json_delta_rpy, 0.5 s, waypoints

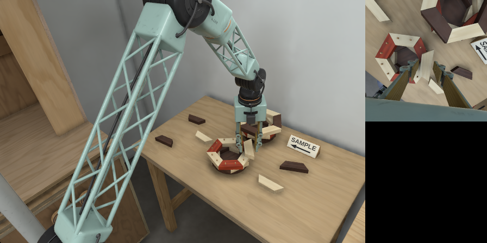R 798 20 106, 0 0 -100, 63 -78 0, 53. Base. Camera 44 -459 927, 52 62 -60, 70 -71 -13

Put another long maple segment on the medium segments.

{"arm": {"position": {"x": -26.3, "y": -57.3, "z": 43.1}, "rotation": {"roll": -0.1, "pitch": 0.2, "yaw": 20.0}}, "base": {"forward": 0.1, "left": 0.0, "turn_left": 0.0}}
